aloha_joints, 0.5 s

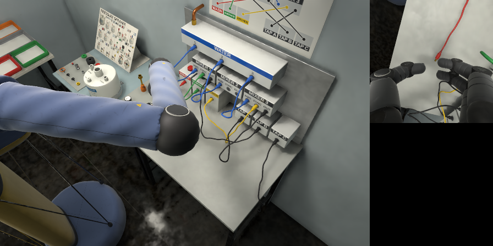R joints 80 51 -107 113 -71 -21 121, 636 -316 940, 7 -7 -100, 87 50 3, 24, tips 0 -24 159, 15 22 160, -15 22 160. Torso joints 924. Base. Camera 254 -969 1961, 35 49 -80, 76 -64 -6
[1.397, 0.897, -1.871, 1.979, -1.232, -0.370, 2.108, 0.16, 0.000, -0.024, 0.159, 0.015, 0.022, 0.160, -0.015, 0.022, 0.160, 0.924, 0.000, 0.000, 0.000]

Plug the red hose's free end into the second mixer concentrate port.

[1.306, 0.845, -1.852, 1.857, -1.204, -0.394, 2.352, 0.16, 0.000, -0.024, 0.159, 0.015, 0.022, 0.160, -0.015, 0.022, 0.160, 0.924, 0.000, 0.000, 0.000]
